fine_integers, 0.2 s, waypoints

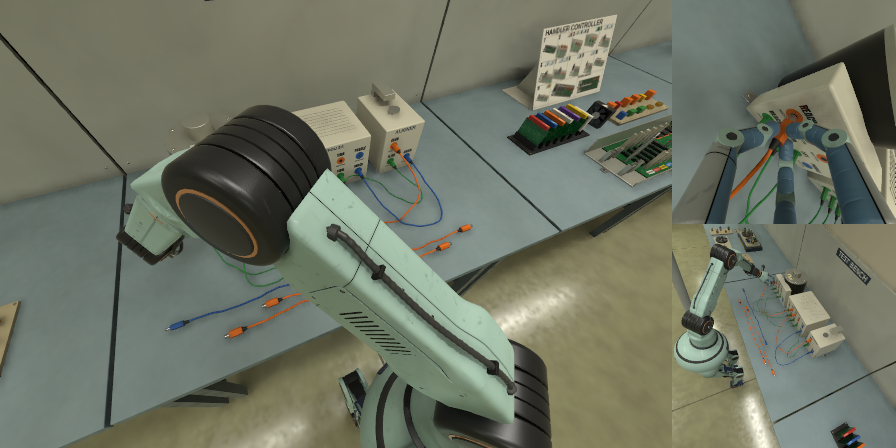R 574 374 126, 77 -5 -64, 26 -89 38, 12, tips 0 -14 147, 9 6 145, -13 11 148. Base. Head -22 55. Camera 39 183 670, 53 -21 -82, -38 -93 0
57444,37433,12594,25702,5943,11915,1186,0,-1403,14683,948,553,14465,-1309,1051,14757,0,0,0,-3850,9612

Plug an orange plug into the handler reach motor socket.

57616,37310,12448,25705,5940,11913,55,0,-864,14480,924,523,14431,-696,269,14357,0,-1,0,-3850,9610
